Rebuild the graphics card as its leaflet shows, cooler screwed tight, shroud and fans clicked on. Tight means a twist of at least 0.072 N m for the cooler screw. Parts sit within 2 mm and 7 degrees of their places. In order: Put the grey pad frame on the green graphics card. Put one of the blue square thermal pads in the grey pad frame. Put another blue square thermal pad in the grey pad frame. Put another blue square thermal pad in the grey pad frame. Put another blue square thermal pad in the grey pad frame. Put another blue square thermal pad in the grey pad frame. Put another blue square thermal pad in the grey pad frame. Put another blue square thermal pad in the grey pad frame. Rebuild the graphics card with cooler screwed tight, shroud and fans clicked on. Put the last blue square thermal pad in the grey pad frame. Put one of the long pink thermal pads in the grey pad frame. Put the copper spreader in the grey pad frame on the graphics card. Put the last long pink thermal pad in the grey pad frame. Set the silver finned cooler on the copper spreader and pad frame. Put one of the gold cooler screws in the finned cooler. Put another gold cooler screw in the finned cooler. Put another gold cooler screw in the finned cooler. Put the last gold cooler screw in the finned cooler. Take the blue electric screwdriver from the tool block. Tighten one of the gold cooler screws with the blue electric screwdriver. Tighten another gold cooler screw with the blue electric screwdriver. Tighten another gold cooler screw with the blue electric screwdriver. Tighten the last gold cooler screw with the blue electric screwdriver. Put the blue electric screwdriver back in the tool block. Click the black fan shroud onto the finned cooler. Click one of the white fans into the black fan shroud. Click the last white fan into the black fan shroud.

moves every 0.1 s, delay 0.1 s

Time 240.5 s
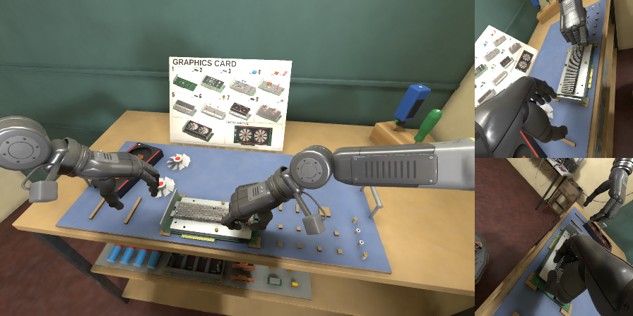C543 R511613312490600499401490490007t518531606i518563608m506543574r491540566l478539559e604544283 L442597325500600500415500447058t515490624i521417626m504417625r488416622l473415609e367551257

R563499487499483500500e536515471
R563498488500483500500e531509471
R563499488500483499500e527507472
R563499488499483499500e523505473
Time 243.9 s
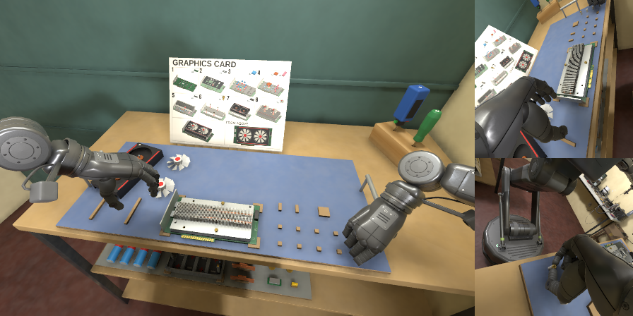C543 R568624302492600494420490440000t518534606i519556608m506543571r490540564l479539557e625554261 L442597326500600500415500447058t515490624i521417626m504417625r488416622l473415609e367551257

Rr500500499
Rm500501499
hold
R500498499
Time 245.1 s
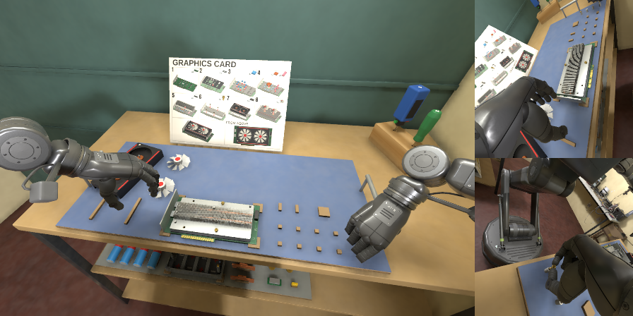C543 R568619302492600494420490440000t518535606i519556608m506544571r490541563l479539557e625553260 L442597326500600500415500447058t515490624i521417626m504417625r488416622l473415609e367551257

R500498499r500500501
Rl500500501
hold
hold
R500493499 L500497497
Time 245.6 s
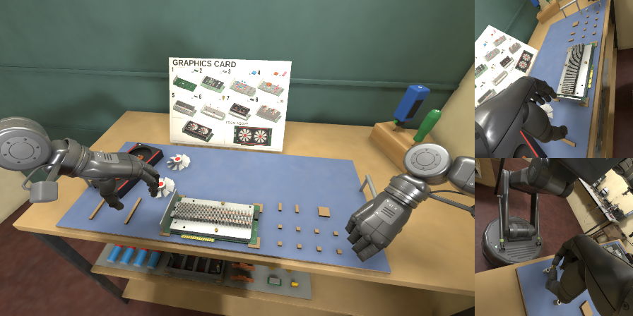C543 R568618302492600494420490440000t518535606i519556608m506544571r490541564l478539557e625553260 L442597326500600500415500447058t515490624i521417626m504417625r488416622l473415609e367551257

R498486500500501500500 L499496495
R490479503500503500500e498489503 L498496488
R480477507500504500500 L497497481
R464482513500506500500 L496498473
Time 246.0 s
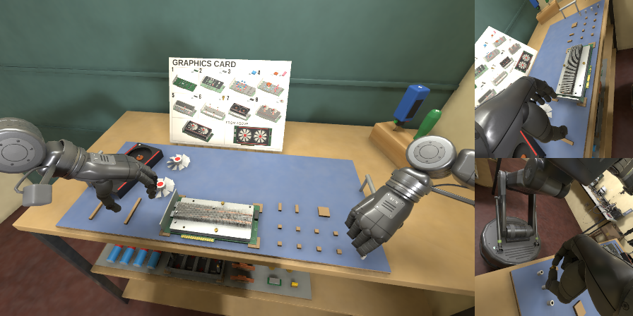C543 R563611304492600494418490444000t518535606i519556608m506544571r490541564l478539557e625549261 L441596320500600501415500447058t515490624i521417626m504417625r488416622l473415609e366551254

R452490517500507500500 L495499469
R445497519500508500500e476497531 L496501473499500501500
R444499520500508500500e472497533 L498502480
R444500521501509500500e470497532 L500501489
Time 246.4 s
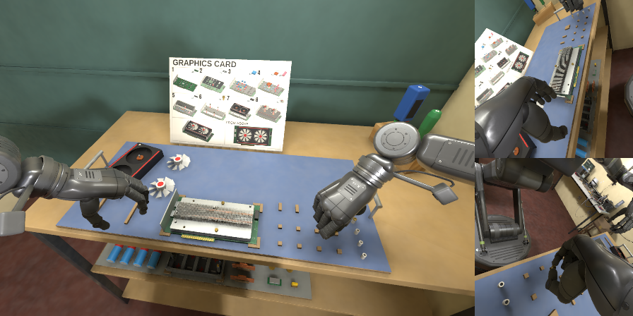C543 R544610311492600494413490452000t518535606i519556608m506544571r490541564l478539557e616548273 L440596312499600500415499447058t515490624i521417626m504417625r488416622l473415609e364553245

R444500522501509501500e468499530
R444499521501508501500e465499529
R444498521501508501500e463500528
R443499521501509500500e460500527
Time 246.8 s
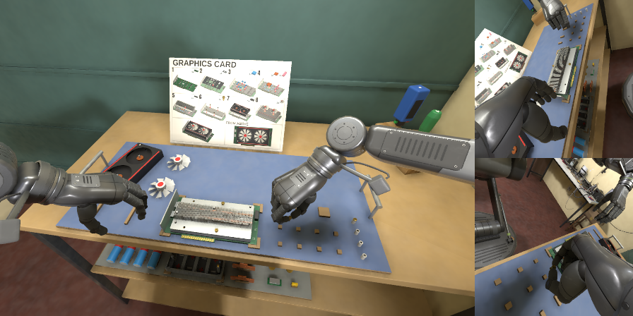C543 R521610319491600495408490461000t518535606i519556608m506544571r490541564l478539557e602548285 L440597311499600500415499447058t515490624i521417626m504417625r488416622l473415609e364553244

R444499522501509500500e459500524
R444498522501508501500e456501522
R445499522501508501500e453501520
R444498521501509500500e451500517
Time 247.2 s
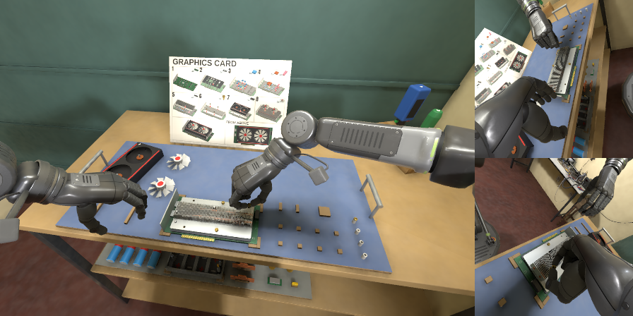C543 R499609328491600496404490472000t518535606i519556608m506544571r490541564l478539557e584548294 L440597310499600500415499447058t515490624i521417626m504417625r488416622l473415609e364553244

R444499521501509500500e448501515
R443499521501509500500e445503512
R446501521501508501500e446510508
R456508516501507501500e455520505
